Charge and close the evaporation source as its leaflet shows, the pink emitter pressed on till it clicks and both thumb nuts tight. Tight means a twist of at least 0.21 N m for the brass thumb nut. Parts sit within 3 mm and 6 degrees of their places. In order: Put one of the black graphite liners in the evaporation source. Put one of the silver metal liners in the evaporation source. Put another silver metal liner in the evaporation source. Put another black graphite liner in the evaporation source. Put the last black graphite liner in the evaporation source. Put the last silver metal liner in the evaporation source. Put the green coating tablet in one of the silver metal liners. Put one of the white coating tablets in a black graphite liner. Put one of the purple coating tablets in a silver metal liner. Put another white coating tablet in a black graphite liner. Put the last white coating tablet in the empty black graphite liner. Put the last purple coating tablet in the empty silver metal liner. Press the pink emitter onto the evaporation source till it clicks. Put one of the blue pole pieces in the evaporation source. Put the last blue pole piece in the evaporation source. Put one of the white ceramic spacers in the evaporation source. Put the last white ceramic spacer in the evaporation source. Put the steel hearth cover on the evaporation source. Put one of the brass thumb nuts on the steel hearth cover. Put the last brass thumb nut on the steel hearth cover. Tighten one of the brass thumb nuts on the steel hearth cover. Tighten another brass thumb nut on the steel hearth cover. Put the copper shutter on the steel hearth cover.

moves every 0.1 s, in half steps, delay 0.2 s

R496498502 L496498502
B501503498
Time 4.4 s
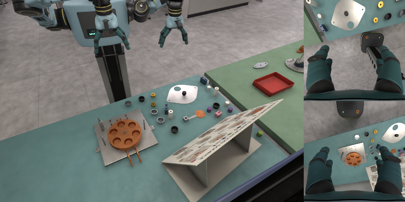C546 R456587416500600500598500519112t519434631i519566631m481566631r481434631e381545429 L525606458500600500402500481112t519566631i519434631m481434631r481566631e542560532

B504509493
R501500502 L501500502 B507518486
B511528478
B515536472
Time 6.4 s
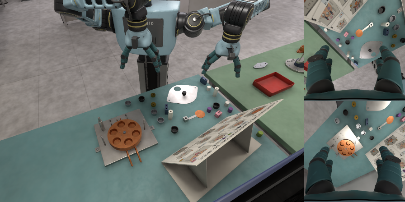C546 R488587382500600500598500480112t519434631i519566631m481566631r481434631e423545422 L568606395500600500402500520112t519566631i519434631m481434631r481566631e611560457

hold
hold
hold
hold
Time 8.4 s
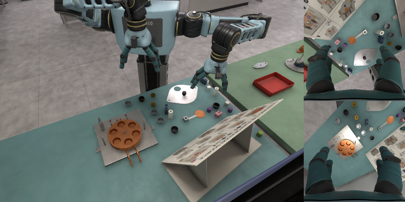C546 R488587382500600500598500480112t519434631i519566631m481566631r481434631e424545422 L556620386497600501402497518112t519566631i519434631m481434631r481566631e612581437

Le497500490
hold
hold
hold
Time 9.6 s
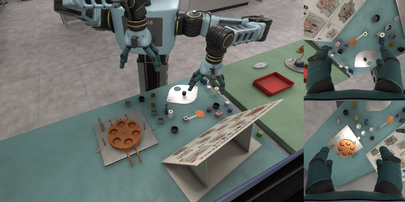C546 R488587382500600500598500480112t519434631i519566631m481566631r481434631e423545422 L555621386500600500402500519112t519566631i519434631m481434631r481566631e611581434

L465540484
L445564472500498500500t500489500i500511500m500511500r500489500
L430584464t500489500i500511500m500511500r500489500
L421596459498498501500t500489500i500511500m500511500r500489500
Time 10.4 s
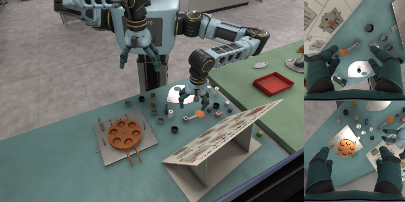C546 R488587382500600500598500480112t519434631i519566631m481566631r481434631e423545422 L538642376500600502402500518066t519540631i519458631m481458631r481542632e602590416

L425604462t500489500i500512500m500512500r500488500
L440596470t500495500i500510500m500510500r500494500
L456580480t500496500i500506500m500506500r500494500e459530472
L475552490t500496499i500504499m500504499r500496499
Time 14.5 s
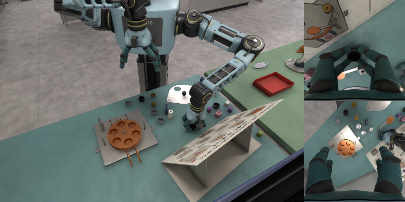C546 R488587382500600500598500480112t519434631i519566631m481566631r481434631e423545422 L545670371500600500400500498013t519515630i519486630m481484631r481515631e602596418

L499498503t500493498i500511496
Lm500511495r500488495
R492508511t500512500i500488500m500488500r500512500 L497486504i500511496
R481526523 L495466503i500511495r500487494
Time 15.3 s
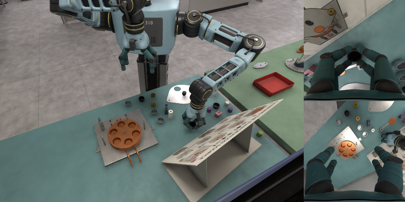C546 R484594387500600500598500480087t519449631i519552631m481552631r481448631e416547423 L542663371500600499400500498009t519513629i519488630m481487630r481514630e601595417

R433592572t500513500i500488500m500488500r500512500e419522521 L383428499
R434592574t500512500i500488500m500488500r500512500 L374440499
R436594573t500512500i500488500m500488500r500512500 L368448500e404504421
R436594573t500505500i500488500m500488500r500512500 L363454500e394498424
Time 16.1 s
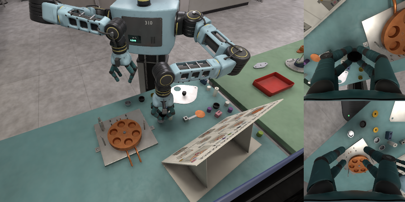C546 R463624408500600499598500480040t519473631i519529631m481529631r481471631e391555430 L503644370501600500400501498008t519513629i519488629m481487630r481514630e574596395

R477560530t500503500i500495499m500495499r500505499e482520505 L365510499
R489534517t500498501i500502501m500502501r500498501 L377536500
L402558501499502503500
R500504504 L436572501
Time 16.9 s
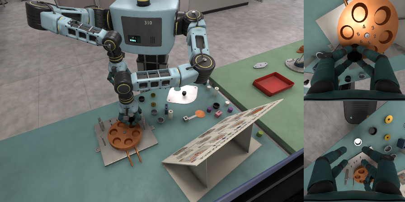C546 R458636414500600500598500480034t519475631i519525631m481525631r481475631e387559432 L472656369501600501400501499008t519513629i519488629m481487630r481514630e545600390

L503512501
hold
hold
hold
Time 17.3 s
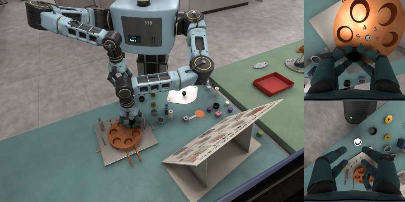C546 R458636414500600500598500480034t519475631i519525631m481525631r481475631e387559432 L472659369500600500400500499008t519513629i519488629m481487630r481514630e545602390

hold
hold
hold
R502498504 L503498501
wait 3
L502500504
R504502500500502500500 L502502504t499499499i500505497m500506497r500493497
R521512492500512500500 Lt499507501i500495500m500495500r500503500
R543524483500526500500 Lt499512502i500488502m500488501r500510501
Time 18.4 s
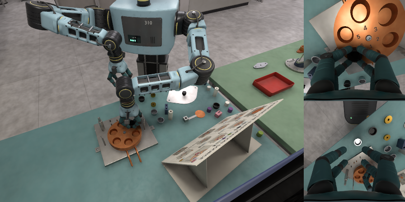C546 R458636414500600500598500480034t519475631i519525631m481525631r481475631e387559431 L472659369500600500400500499009t519513629i519488629m481487630r481514630e546602390

R568540470500544500500 L503498501t500512502i500486502m500487501r500511501
R588552462500558500500 L503492501r500510501
R599558456500566500500 L506468499t500503500i500495500m500496500r500505500
R604562454497570499500e609532440 L513440498i500499500
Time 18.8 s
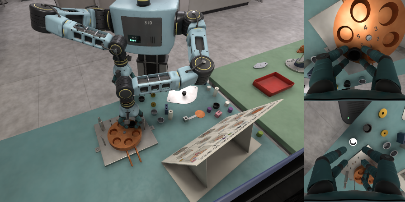C546 R467641410499600501592501461034t519475631i519525631m481525631r481475631e397561424 L472659369500600500400500499034t519526631i519475631m481475631r481524631e546602390

R605564455497572499500e613534449 L535414489t500499500
R605564455496572497500 L561404483
R603568456496572497500 L590412470r500499500
R595570458496570497500 L612430463
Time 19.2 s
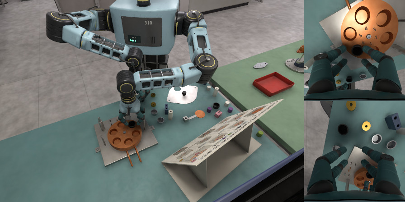C546 R485653401499600501566501425034t519475631i519525631m481525631r481475631e415567414 L479646367500600500400500499035t519525631i519474631m481474631r481526631e550597389

R578568467497560499500 L627454458
R553560477497546499500 L635472456
R529542487497528499500 L638486454
R513522495 L636498455
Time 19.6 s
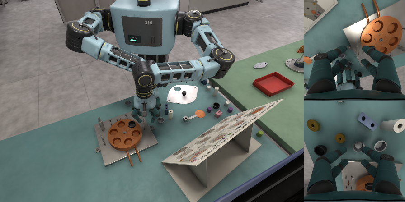C546 R497663396499600501542502409034t519475631i519525631m481525631r481475631e430576411 L496639360499600500400499499035t519525631i519474631m481474631r481525631e566593391

R503508501498506496500 L635514456
L625532459
L598548468
L566556480
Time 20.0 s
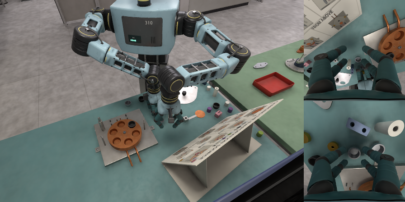C546 R499666395500600500536500407034t519475631i519525631m481525631r481475631e431578411 L518641353499600500400499499035t519525631i519474631m481474631r481525631e580592397

L536544491
hold
hold
hold
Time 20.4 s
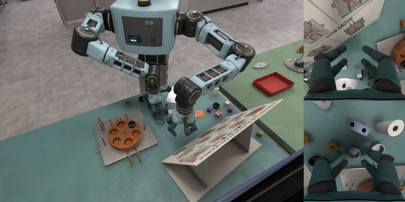C546 R499666395500600500536500407034t519475631i519525631m481525631r481475631e431578411 L526648350500600500400500499035t519525631i519474631m481474631r481525631e584594400

hold
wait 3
L495498503
R496498502
hold
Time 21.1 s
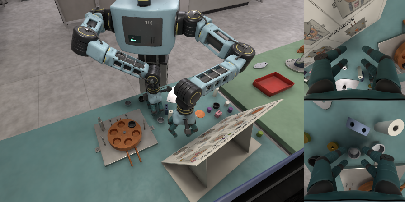C546 R499666395500600500536500407034t519475631i519525631m481525631r481475631e431578411 L527648350500600500400500499035t519525631i519474631m481474631r481525631e584594400

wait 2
R499500503
R499502503t500505500i500494500m500494500r500506500
R499518503t500502500i500498500m500498500r500502500
R497532504499500503500t500505499i500492498m500492498r500508498e513512500
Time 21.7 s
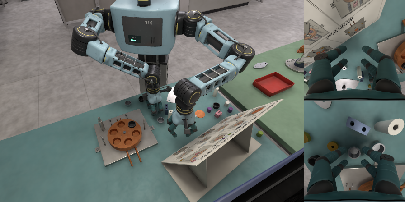C546 R498666395500600500536500407034t519475631i519525631m481525631r481475631e431578411 L526648350500600500400500499035t519525631i519474631m481474631r481525631e584594400

R497530504t500505500i500495500m500495500r500505500
hold
Rt500503501i500497501m500497501r500503501
Rt500504500i500496500m500496500r500504500
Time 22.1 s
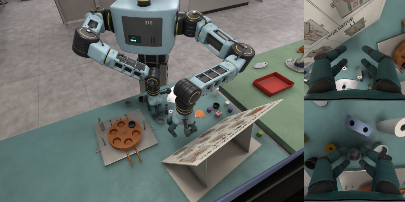C546 R498670395499600500536500407021t519481631i519518631m481518631r481482631e433579411 L526648350500600500400500499035t519525631i519474631m481474631r481525631e584594400

Rt500502499i500496498m500495498r500504498
Rt500504498i500492497m500491497r500508497
Rt500505498i500491496m500490496r500509496
Rt500505498i500491497r500509497
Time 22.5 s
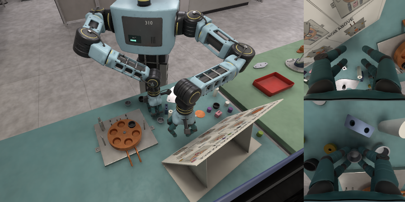C546 R498670395499600500536500407014t519484630i519515630m481515630r481485630e433579411 L526648350500600500400500499035t519525631i519474631m481474631r481525631e584594400

Ri500492497m500492497
Rm500492497r500509497
R499486503t500504498r500509496
R498464501i500491496m500491496r500510496
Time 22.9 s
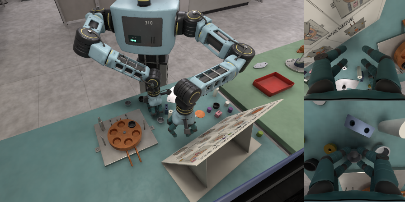C546 R498670395499600500536500407012t519485630i519513630m481513630r481486630e433579411 L526648350500600500400500499035t519525631i519474631m481474631r481525631e584594400

R494436492t500504498
R485408479500498500500
R474394457499496498500t499505498i500490496m500490496r500512495
R463394436500494500500t499506498i500489495m500489495e463458507
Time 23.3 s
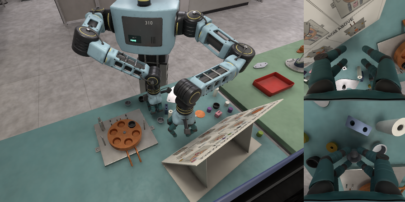C546 R498662394499600500536500407011t519486629i519513629m481513629r481486630e430575411 L526648350500600500400500499035t519525631i519474631m481474631r481525631e584594400

R453406416500494500500e468468507
R445422400502494499500r500513495e476480506
R438442392500494500500i500489496
R435462385500494500500m500490496
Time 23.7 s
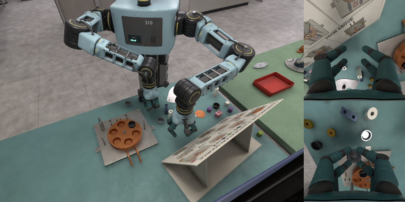C546 R492648384500600500539500408010t519486629i519512629m481512629r481486630e424569412 L526648350500600500400500499035t519525631i519474631m481474631r481525631e584594400

R435494390
R441534402500494500500
R455564424
R472580454498496501500e526552494
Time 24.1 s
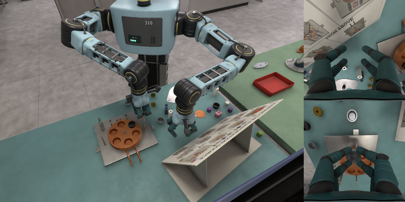C546 R482643365500600501541501409010t519486629i519512629m481512629r481487630e424573412 L526648350500600500400500499035t519525631i519474631m481474631r481525631e584594400

R484576477
R492564493
R496546502
hold
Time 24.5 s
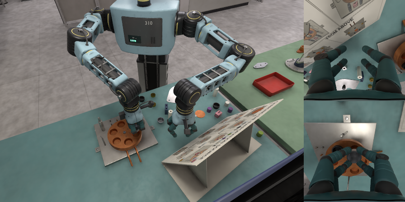C546 R478655357500600501543501410010t519486629i519512629m481512629r481487630e427581411 L526648350500600500400500499035t519525631i519474631m481474631r481525631e584594400

hold
R499502503
hold
hold
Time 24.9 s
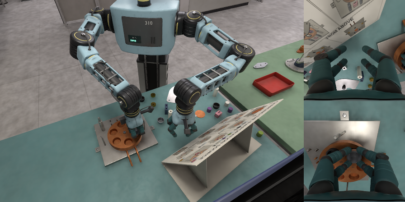C546 R478659357500600501543501410010t519486629i519512629m481512629r481487630e427582411 L526648350500600500400500499035t519525631i519474631m481474631r481525631e584595400

R499500503t500504499i500491497m500492497r500510496
Rt500501500i500497499m500497499r500503499
Rt500499500i500501500m500501500r500499500
R497500504t500497500i500503500m500503500r500497500
R497498504t500495500i500505500m500505500r500495500
R497492504t500490501i500511501m500511501r500490501 L496498506
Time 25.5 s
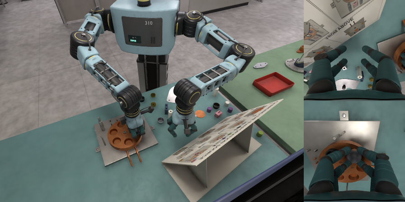C546 R478660357500600500543500410014t519484629i519514630m481514630r481485630e427582411 L526648350500600500400500499035t519525631i519474631m481474631r481525631e584595400

R497472511t500490501i500511501m500511501r500490501 L489496522500510500500
R491450522t500495501i500507501m500507501r500494501 L476496541500524500500
R482438552 L459508566500540500500
R470438583e421440518 L445524586500550500500
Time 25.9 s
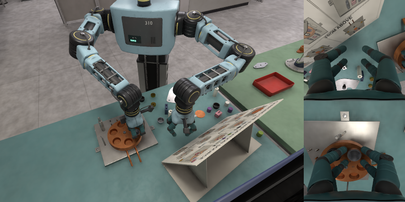C546 R477656358500600500543500410034t519474631i519525631m481525631r481475631e425580411 L525648352500600500400500504035t519525631i519474631m481474631r481525631e584595401

R462448609e410438526 L438538599500556500500
R455462624e407442534 L436548604500558500500
R455474631 L437556602500558500500
R454482634 L441558595502556499500
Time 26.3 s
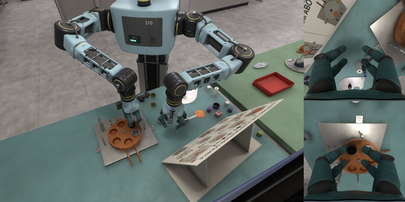C546 R472648372500600499543499410035t519475631i519525631m481525631r481475631e412570415 L516653367500600499405501532035t519525631i519474631m481474631r481525631e584597401

R454486634 L452558578503550501500
R454490634e429472545 L466554558501542502500
R455494635e436474546 L481538534501526502500
R456502630
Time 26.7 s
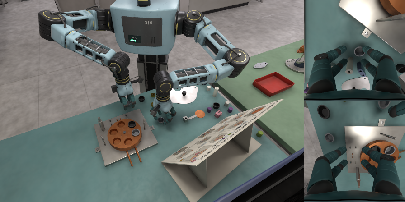C546 R465645393500600499543499410035t519475631i519525631m481525631r481475631e398564422 L508663380501600500419501558035t519525631i519474631m481474631r481525631e581602400

R464514610
R473524583 L499502503500502500500
R483522551
hold
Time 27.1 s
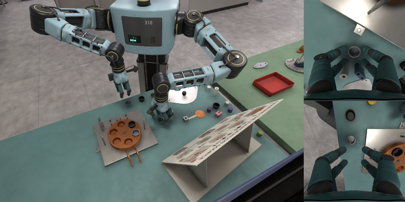C546 R459646411500600499543499410035t519475631i519525631m481525631r481475631e390562428 L506665382500600500422500563035t519525631i519474631m481474631r481525631e580603400

hold
hold
hold
hold
R499500503
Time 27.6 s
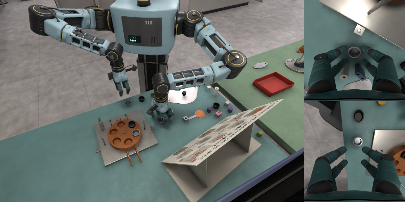C546 R458648414500600500543500410035t519475631i519525631m481525631r481475631e389563428 L506666381500600500423500563035t519525631i519474631m481474631r481525631e580603400

hold
L501500502
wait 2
L501518502t500489500i500511500m500511500r500489500
L501532502
L501530502t500495500i500507500m500510500r500494500
L498518501t500497500i500505500m500504500r500496500
